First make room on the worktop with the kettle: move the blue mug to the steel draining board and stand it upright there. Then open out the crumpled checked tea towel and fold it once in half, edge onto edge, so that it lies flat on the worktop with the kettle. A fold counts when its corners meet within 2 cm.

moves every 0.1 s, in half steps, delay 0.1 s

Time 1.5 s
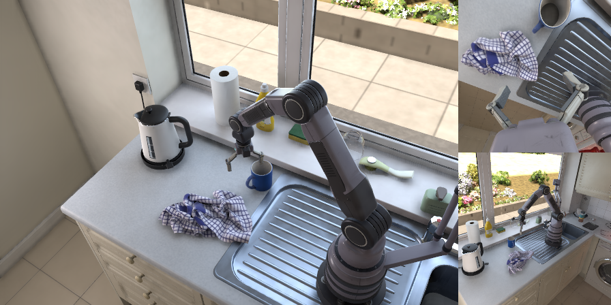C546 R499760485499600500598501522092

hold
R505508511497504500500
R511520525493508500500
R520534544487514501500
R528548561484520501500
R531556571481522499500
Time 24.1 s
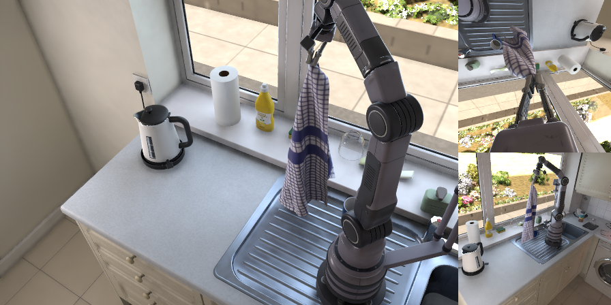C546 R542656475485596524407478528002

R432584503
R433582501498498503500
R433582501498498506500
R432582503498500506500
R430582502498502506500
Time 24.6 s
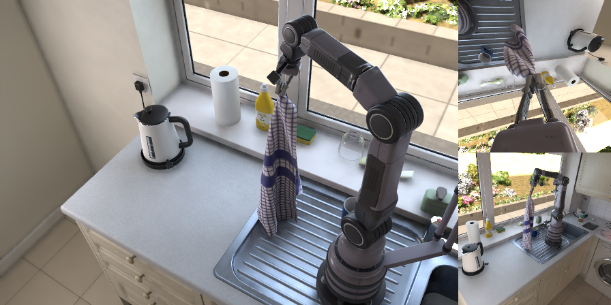C546 R524679475481596521407475529002

R431584500498502506500
R433584501498502506500
R433582501498502506500
R432582503497504508500
R430582502499504509500
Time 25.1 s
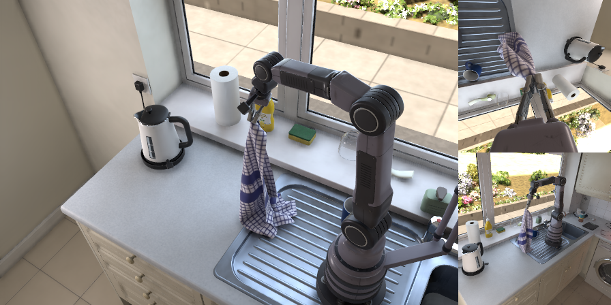C546 R505702475477595520410471531002

R431582500499504509500
R433582501497508508500
R432584503496510509500
R433584501496512509500
R431584500495514511500
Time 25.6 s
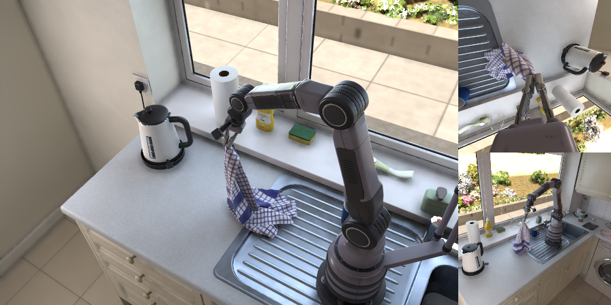C546 R486725476471594519415465539002

R431582500494518513500
R430582502492520511500
R432582503490522510500
R431584500489524512500
R431584500489526512500
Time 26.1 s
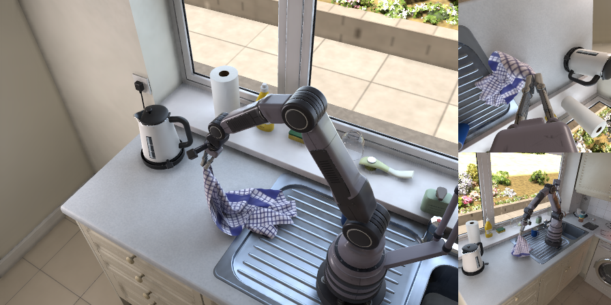C546 R467748476465592518427462557002

R432582503489526512500
R432584503488528514500
R431584500488528514500
R431584500486526512500
R433584501486526512500
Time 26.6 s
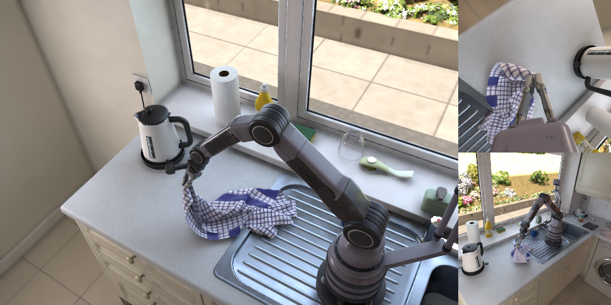C546 R448771477460590517449462577002

R433582501488528514500
R430582502486528512500
R430584502486528512500
R431584500486528512500
R431584500486528512500
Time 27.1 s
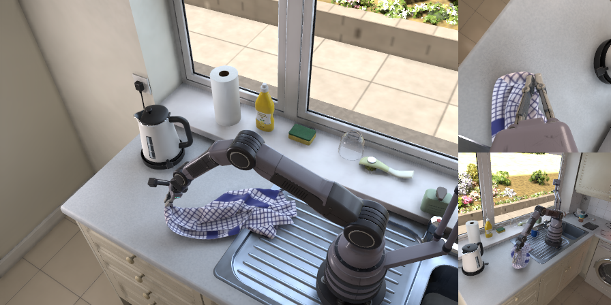C546 R429794477454587517475469592002

R433578501486526512500
R436564501490520510500
R440546502491514509500
R449528503495508507500
R462518502498504503500
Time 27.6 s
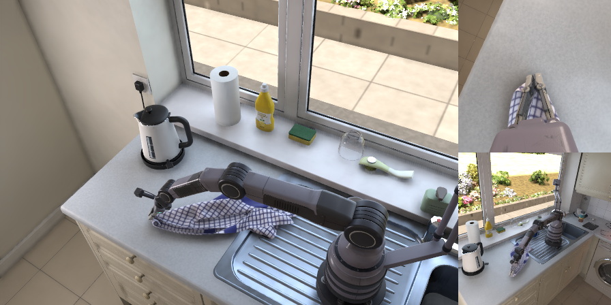C546 R412811477450585517496478597002

R477508501499502502500
hold
hold
hold
R500502500496508502511
